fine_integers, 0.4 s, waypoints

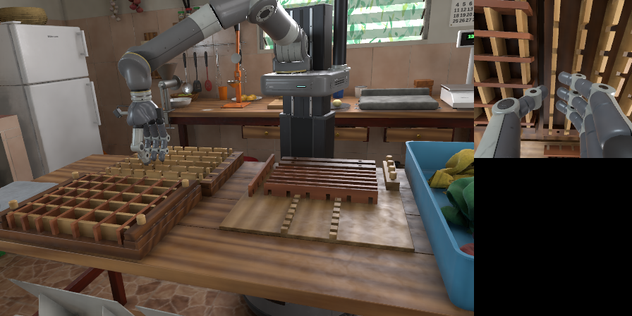R 670 -196 114, 0 0 -100, -96 -27 1, 15, tips 0 -21 176, 30 18 178, 0 17 178, -30 17 178. Base. Camera 1355 626 418, -78 -55 -30, -56 82 -6
67032,-19595,11431,24968,-18966,-6,1469,0,-2051,17610,3034,1799,17821,0,1748,17784,-3034,1749,17781,0,0,0

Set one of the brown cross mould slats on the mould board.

67037,-19598,11958,25004,-18988,-2,1454,0,-2043,17621,3034,1771,17816,0,1763,17779,-3034,1764,17777,0,1,2
